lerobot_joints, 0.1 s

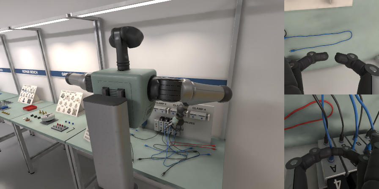R joints 75 43 -106 103 -46 -17 47, 514 -133 107, 22 27 -94, -12 96 25, 0, tips 0 -8 128, 23 78 145, 0 5 131, -23 77 146. L joints 84 79 -97 97 -74 -3 -2, 454 500 204, 7 -3 -100, 34 94 0, 11, tips 0 15 129, 23 -101 130, 0 -14 131, -23 -101 130. Torso joints 924. Base. Camera -593 -458 793, 83 47 -31, 48 -88 -5
{"right_j1.pos": 75.1, "right_j2.pos": 43.0, "right_j3.pos": -105.9, "right_j4.pos": 103.0, "right_j5.pos": -45.6, "right_j6.pos": -17.4, "right_j7.pos": 46.9, "right_grip.pos": 0, "right_thumb_x.pos": 0.0, "right_thumb_y.pos": -8.4, "right_thumb_z.pos": 128.5, "right_index_x.pos": 23.0, "right_index_y.pos": 78.2, "right_index_z.pos": 145.3, "right_middle_x.pos": 0.0, "right_middle_y.pos": 4.8, "right_middle_z.pos": 130.6, "right_ring_x.pos": -23.0, "right_ring_y.pos": 77.5, "right_ring_z.pos": 145.6, "left_j1.pos": 84.2, "left_j2.pos": 78.6, "left_j3.pos": -96.9, "left_j4.pos": 97.2, "left_j5.pos": -73.7, "left_j6.pos": -2.5, "left_j7.pos": -1.7, "left_grip.pos": 9, "left_thumb_x.pos": 0.0, "left_thumb_y.pos": 15.1, "left_thumb_z.pos": 128.8, "left_index_x.pos": 23.0, "left_index_y.pos": -101.3, "left_index_z.pos": 130.4, "left_middle_x.pos": 0.0, "left_middle_y.pos": -13.6, "left_middle_z.pos": 130.7, "left_ring_x.pos": -23.0, "left_ring_y.pos": -101.2, "left_ring_z.pos": 130.5, "t1.pos": 923.6, "forward.pos": 0.0, "left.pos": 0.0, "turn_left.pos": 0.0}

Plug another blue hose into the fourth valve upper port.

{"right_j1.pos": 75.0, "right_j2.pos": 43.9, "right_j3.pos": -105.5, "right_j4.pos": 104.5, "right_j5.pos": -45.6, "right_j6.pos": -18.6, "right_j7.pos": 47.2, "right_grip.pos": 0, "right_thumb_x.pos": 0.0, "right_thumb_y.pos": 0.8, "right_thumb_z.pos": 121.7, "right_index_x.pos": 23.0, "right_index_y.pos": 81.2, "right_index_z.pos": 143.4, "right_middle_x.pos": 0.0, "right_middle_y.pos": -12.2, "right_middle_z.pos": 118.7, "right_ring_x.pos": -23.0, "right_ring_y.pos": 81.0, "right_ring_z.pos": 143.1, "left_j1.pos": 84.2, "left_j2.pos": 78.5, "left_j3.pos": -96.9, "left_j4.pos": 97.2, "left_j5.pos": -73.8, "left_j6.pos": -2.5, "left_j7.pos": -1.7, "left_grip.pos": 9, "left_thumb_x.pos": 0.0, "left_thumb_y.pos": 15.6, "left_thumb_z.pos": 129.0, "left_index_x.pos": 23.0, "left_index_y.pos": -102.8, "left_index_z.pos": 129.4, "left_middle_x.pos": 0.0, "left_middle_y.pos": -14.1, "left_middle_z.pos": 130.8, "left_ring_x.pos": -23.0, "left_ring_y.pos": -103.1, "left_ring_z.pos": 129.4, "t1.pos": 923.5, "forward.pos": 0.5, "left.pos": 0.1, "turn_left.pos": 0.0}
